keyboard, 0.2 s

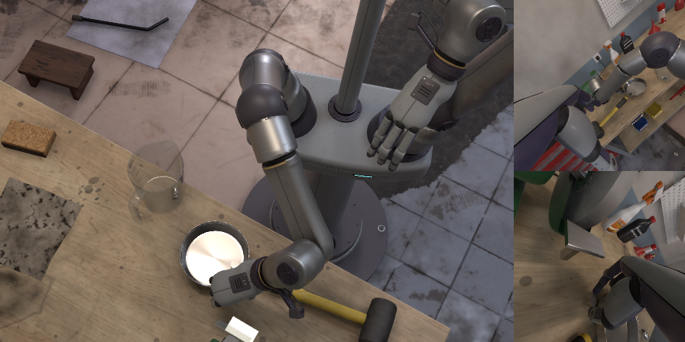R -27 1381 398, -9 96 28, -95 0 -30, 4, tips 16 30 136, 24 70 138, 6 32 87, -11 28 76. L 277 1054 606, 0 100 0, 62 0 78, 106, tips 17 12 136, 28 -115 137, 6 -116 138, -18 -116 134. Camera 1419, 2 90 44, 100 -2 0

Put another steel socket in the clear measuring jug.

R> d1 r19 s2 x4 middle 0 0 -1
